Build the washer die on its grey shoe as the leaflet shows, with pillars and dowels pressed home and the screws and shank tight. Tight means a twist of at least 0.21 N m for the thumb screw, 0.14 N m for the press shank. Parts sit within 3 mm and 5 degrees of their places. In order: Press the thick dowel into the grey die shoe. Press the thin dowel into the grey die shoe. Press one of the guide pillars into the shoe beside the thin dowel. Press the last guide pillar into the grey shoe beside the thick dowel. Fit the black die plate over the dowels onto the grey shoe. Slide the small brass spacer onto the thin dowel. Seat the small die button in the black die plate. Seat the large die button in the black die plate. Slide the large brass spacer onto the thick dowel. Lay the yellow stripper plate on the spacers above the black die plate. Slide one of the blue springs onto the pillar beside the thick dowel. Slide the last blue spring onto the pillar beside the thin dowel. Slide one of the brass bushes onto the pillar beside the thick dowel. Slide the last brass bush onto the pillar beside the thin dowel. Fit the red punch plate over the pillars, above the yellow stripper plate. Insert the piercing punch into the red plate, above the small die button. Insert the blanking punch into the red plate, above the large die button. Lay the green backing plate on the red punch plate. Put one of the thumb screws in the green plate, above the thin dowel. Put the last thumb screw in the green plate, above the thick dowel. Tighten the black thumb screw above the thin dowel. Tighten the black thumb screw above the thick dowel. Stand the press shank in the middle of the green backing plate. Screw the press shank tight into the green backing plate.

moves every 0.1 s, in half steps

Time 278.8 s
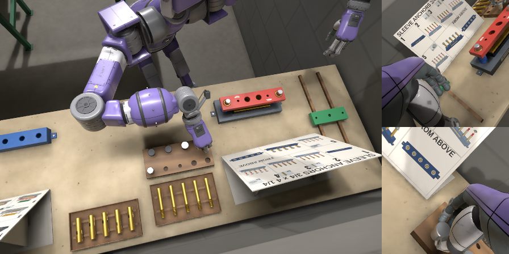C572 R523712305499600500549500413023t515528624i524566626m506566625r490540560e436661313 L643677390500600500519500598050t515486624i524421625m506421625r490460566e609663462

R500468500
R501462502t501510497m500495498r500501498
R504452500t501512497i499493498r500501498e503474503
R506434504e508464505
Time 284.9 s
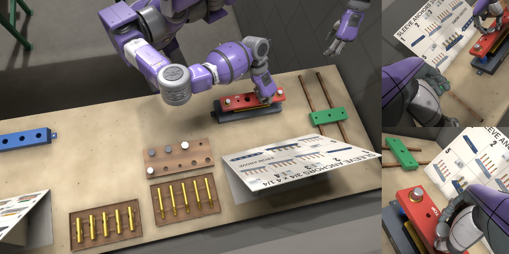C572 R581699348500600500563500423025t516526625i524566626m506566625r490543556e499647329 L643677390500600500519500598050t515486624i524421625m506421625r490460566e608662462

R500500500i500502499m500502499
Rt500498500i500503500m500503500
Rt500492500i500508500m500508500r500499504
Ri500508500m500508500r500499505
Rm500506500r500499505
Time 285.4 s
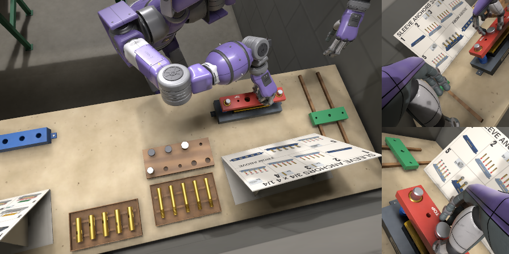C572 R581699348500600500563500423039t515520625i524574626m506574625r490542559e499647329 L643677390500600500519500598050t515486624i524421625m506421625r490460566e608662462

Rr500499505
Rr500499505
hold
hold
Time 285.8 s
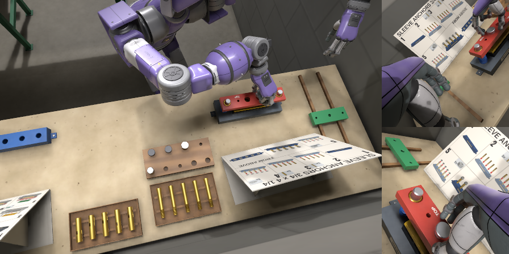C572 R581699348500600500563500423043t515518624i524576626m506576625r490540565e499647329 L643677390500600500519500598050t515486624i524421625m506421625r490460566e608662462

R500490500
R498480501t500503500i500496500m500498500
R498478501i499498500m500499500
R500484500t500508499i499496499m500497499r500500498
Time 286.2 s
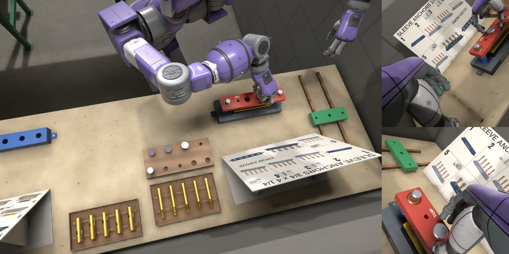C572 R580697348500600500563500423040t516519624i524574626m506575625r490540566e499646330 L643677390500600500519500598050t515486624i524421625m506421625r490460566e608662462

R501490502t499504500i500495500m500496500r500499500
Rt499504500m500496500r500500501
R501498502t500503500i500496500m500496500
Rt500504500i500494500m500496500
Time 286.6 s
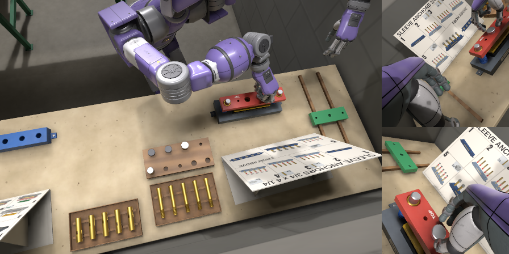C572 R580695348500600500563500423030t515525624i524569626m506571625r490540566e499645330 L643677390500600500519500598050t515486624i524421625m506421625r490460566e608662462

Rt500504500m500496500
Rt500504500i500495500m500496500
Rt500504500i500494500m500496500
Rt500504500i500495500m500496500
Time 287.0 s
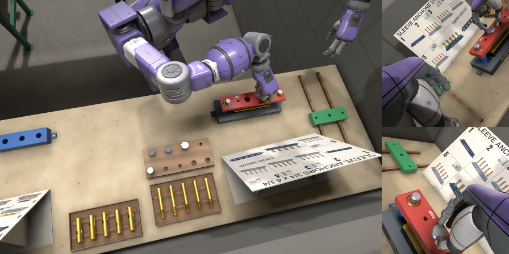C572 R581695348500600500563500423018t515530624i524562626m506565625r490540566e499645330 L643677390500600500519500598050t515486624i524421625m506421625r490460566e608662462

Rt500504500i500495500m500496501
Rt500504500m500496501
Rt500504500i500498500m500495500
Rt500501500i500498500m500499500
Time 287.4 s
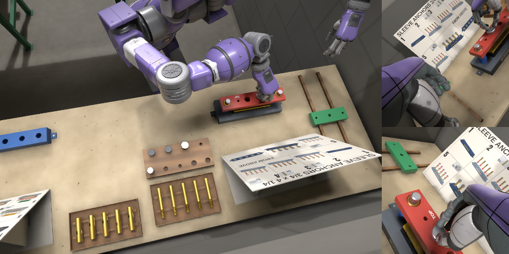C572 R581695349500600500563500423009t515534624i524557626m506561626r490540566e499645330 L643677390500600500519500598050t515486624i524421625m506421625r490460566e608662462

R500504500t500505499i499496499m500497499r500500499
R498508501t500502500i500500499m500497500
R498510501t500504499i500499499m500497499
R500508500t500507497i499497499m500496498r500500498
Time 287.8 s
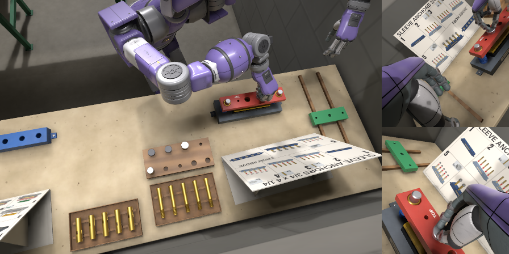C572 R580696349500600500563500423002t515538624i524555625m506556625r490540565e499645330 L643677390500600500519500598050t515486624i524421625m506421625r490460566e608662462

R502510499t500499501i500501501m500500501r500500501
R500512500t500497501m500502501r500500501
Rt500501500i500501500m500500501r499500500
Rt501505499i500499500m500498500r500500497
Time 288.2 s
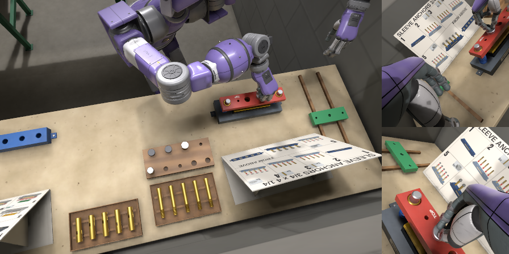C572 R581696349500600500563500423000t515541623i523553624m506554624r490540566e499646330 L643677391500600500519500598050t515486624i524421625m506421625r490460566e608662462

Rt500503499m500499500
Ri501500500r500500497
Rt500499500i500502500m500502501r500500497
Rt500498500r500501498
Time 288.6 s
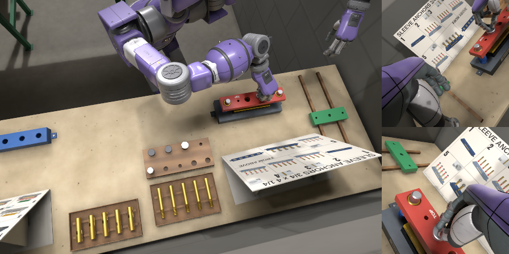C572 R581696348500600500563500422000t516542623i523553624m506553623r490540562e499646330 L643677390500600500519500598050t515486624i524421625m506421625r490460566e608662462

R497508499t500497501i500502501r500501500
Rt500498501r500500501
R497506499t500502500i500500501m500500501
R497506497r500500499
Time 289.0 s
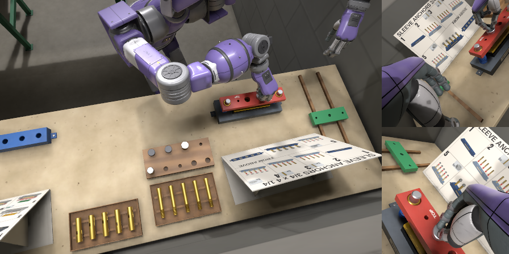C572 R580696348500600500563500423000t516542623i523554624m506553624r490541562e498646329 L643677391500600500519500598050t515486624i524421625m506421625r490460566e608662463

Rt500501500m500501500
R497506497t500495501i501503500m500503501r500499505
R496506495i501504500r500499505
Ri501504501
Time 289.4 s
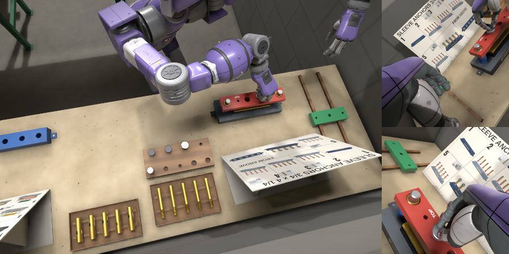C572 R580696348500600500563500423000t516541623i524554624m506555624r490540565e498646329 L643677391500600500519500598050t515486624i524421625m506421625r490460566e608662462

Rt499495501i501504501m501502501r500500501
Ri500503501m501502501
Rt498495501i500503501m500503501
Rt498496502
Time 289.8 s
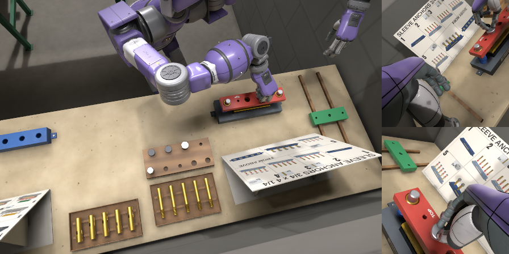C572 R580696348500600500563500423002t516538624i524556625m507555625r490540566e498646329 L643677390500600500519500598050t515486624i524421625m506421625r490460566e608662462

Rt498496502m500503502
Rt500499500i500504501m500503501
R500504500i500505501m500505501 L497506499498500501500
R501500502t501501499i501503501m500503501 L491516499496502501500
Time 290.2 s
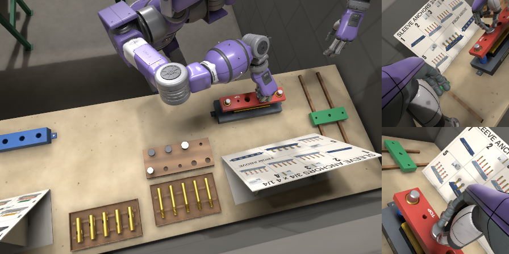C572 R580696348500600500563500423008t515535625i523558625m506558625r490540566e498646329 L643677390500600499519501598050t515486624i524421625m506421625r490460566e608662463

R503496501t500496499i501508501m500509501 L482532498492502501500
R504492500t500497500m500506501 L475544497486504503500
R504492500t500494500i500506500m500506500 L471552496484504504500
R503496501t500491500i499506499m500506499 L468554495483504505500
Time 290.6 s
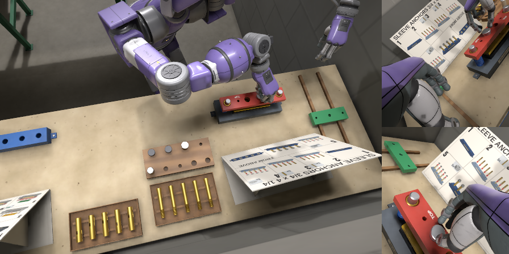C572 R580695348500600500563500423019t515532624i524566626m506565626r490540566e498645330 L639685389498600491521509597050t515486624i524421625m506421625r490460566e606666470

R503500501t500487500i499510499m500510499 L466556496483504505500
Ri500508500 L465556499483504505500
Rt500494500 L467554498483504505500
Ri500501500 L467558498483504505500
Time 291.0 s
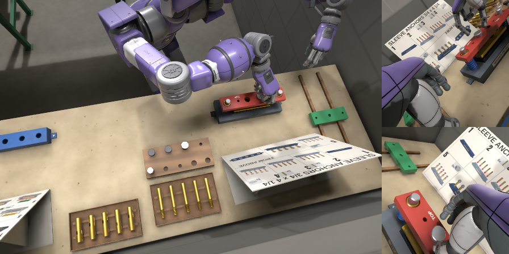C572 R581695348500600500563500423040t515520624i524575626m506574625r490540566e499645330 L632695388496598481523520595050t515486624i524421625m506421625r490460566e602669480

L469558497484504504500
L470552499484504504500
L473542498486504503500
L482532498491502504500
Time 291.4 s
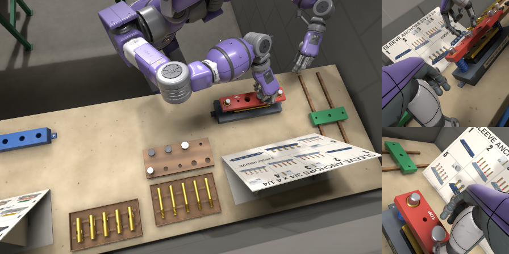C572 R581695348500600500563500423041t515519624i524575625m506575625r490540566e499645330 L626706387492595470525531592050t515486624i524421625m506421625r490460566e599670486

L489520498494502502500
hold
hold
Rt500501500i500499500
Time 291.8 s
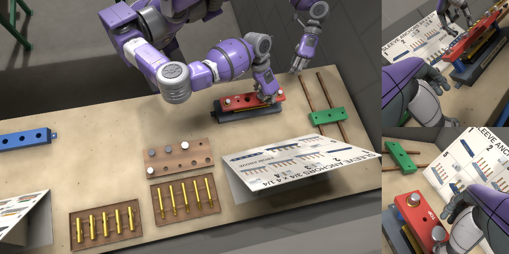C572 R581695348500600500563500423041t515519624i524575625m506575625r490540566e499645330 L624709387491594467525534590050t515486624i524421625m506421625r490460566e598670486

R498508501m500499500
R498516501i500498500m500498500
R498520501t501504500i500498500
R498518501t500501500i500499500
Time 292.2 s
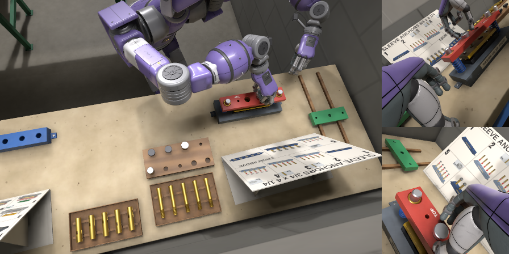C572 R580698348500600500563500423037t515521624i523573625m506573625r490540566e499646329 L624709387491594467525534590050t515486624i524421625m506421625r490460566e598670486

hold
hold
hold
Rt500505500i500494500m500495500
Rt500510500i500489500m500490500
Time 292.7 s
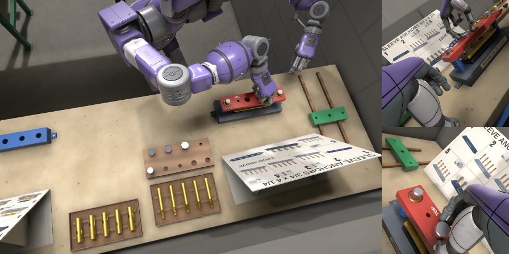C572 R580699348500600500563500423032t515523624i524570626m506570625r490540566e499647329 L624709387491594467525534590050t515486624i524421625m506421625r490460566e598670486

Rt500511500i500488500m500489500
Rt500502500i500499499m500499500
Rt501503499i499498499m500500499r500500499
Rt501507497i499497498m500499498r500500497
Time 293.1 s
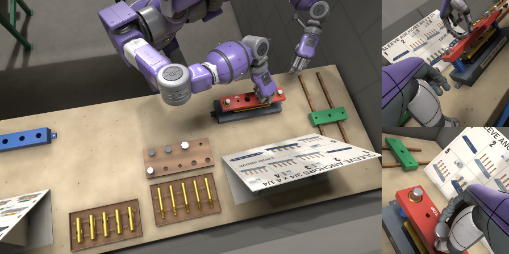C572 R580699348500600500563500423024t515527624i524566625m506566625r490540566e499647329 L624709387491594467525534590050t515486624i524421625m506421625r490460566e598670486

R500502500t501507498
Rt501507498i500494499m500496499r500500497
Rr500500497
Ri499494499
